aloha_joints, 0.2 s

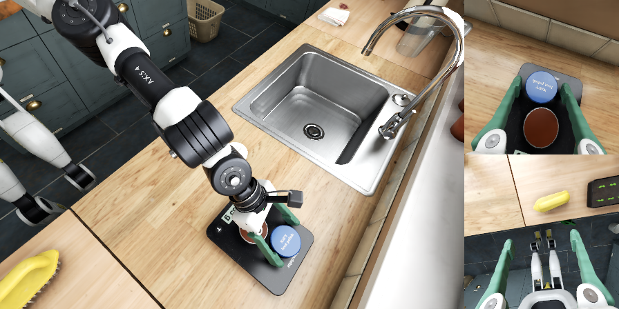R joints 167 3 -124 101 -50 43 -172, 510 -51 1164, 0 0 -100, 0 -100 0, 124. L joints 113 6 -113 20 -42 -1 123, 940 308 951, 63 11 -76, 17 -98 0, 87. Torso joints 456. Camera 896 118 1500, -29 45 -84, 78 62 6
[1.969, 0.108, -1.969, 0.354, -0.733, -0.017, 2.154, 0.70, 2.916, 0.056, -2.170, 1.754, -0.879, 0.757, -3.010, 1.00, 0.456]

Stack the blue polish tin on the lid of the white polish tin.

[1.969, 0.108, -1.969, 0.354, -0.733, -0.018, 2.153, 0.52, 2.916, 0.057, -2.170, 1.755, -0.879, 0.757, -3.010, 1.00, 0.456]
